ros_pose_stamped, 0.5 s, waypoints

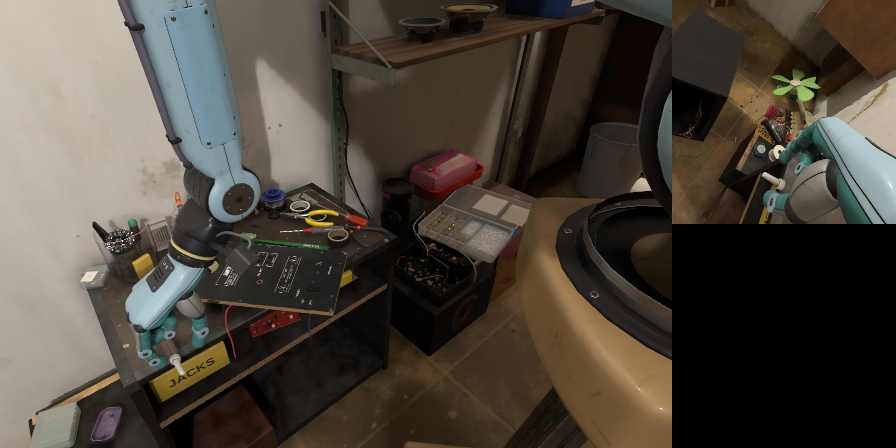R 702 -204 52, 0 0 -100, 72 69 0, 21, tips 15 22 125, 15 72 126, 6 43 74, -10 40 66, -21 39 60. Camera 429 115 498, 12 -81 -57, -99 -12 -4
pose: {position: {x: 0.7020, y: -0.2037, z: 0.0523}, orientation: {x: 0.393, y: 0.919, z: 0.001, w: 0.002}}
gripper: {position: 0.0210}
thumb: {thumb_x: 0.0150, thumb_y: 0.0217, thumb_z: 0.1246}
index: {index_x: 0.0155, index_y: 0.0719, index_z: 0.1257}
middle: {middle_x: 0.0062, middle_y: 0.0435, middle_z: 0.0742}
ring: {ring_x: -0.0097, ring_y: 0.0400, ring_z: 0.0660}
little: {little_x: -0.0215, little_y: 0.0388, little_z: 0.0597}

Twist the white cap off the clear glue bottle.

pose: {position: {x: 0.7105, y: -0.2036, z: 0.0182}, orientation: {x: 0.393, y: 0.919, z: 0.001, w: 0.002}}
gripper: {position: 0.0153}
thumb: {thumb_x: 0.0151, thumb_y: 0.0276, thumb_z: 0.1237}
index: {index_x: 0.0156, index_y: 0.0664, index_z: 0.1248}
middle: {middle_x: 0.0062, middle_y: 0.0439, middle_z: 0.0746}
ring: {ring_x: -0.0107, ring_y: 0.0400, ring_z: 0.0660}
little: {little_x: -0.0213, little_y: 0.0389, little_z: 0.0597}
